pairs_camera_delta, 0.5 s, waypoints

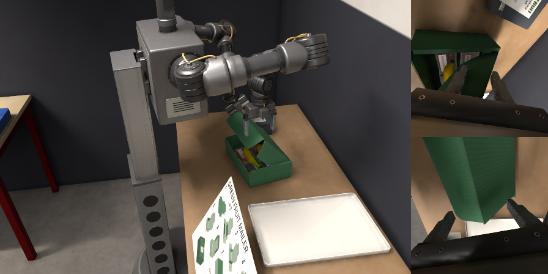R 220 -30 1495, 6 84 54, 95 -22 24, 104. L 196 -73 1731, 54 78 31, 83 -56 -4, 47. Base. Camera 1835, -5 -83 -55

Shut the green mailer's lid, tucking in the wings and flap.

R: position x=+1 y=+39 z=+58 rotation rx=-0.1 ry=+0.0 rz=+0.3 | L: position x=-13 y=-20 z=+2 rotation rx=-0.3 ry=-0.7 rz=+1.1 grip=-1 | base forward=+0 left=+0 turn_left=+0.0
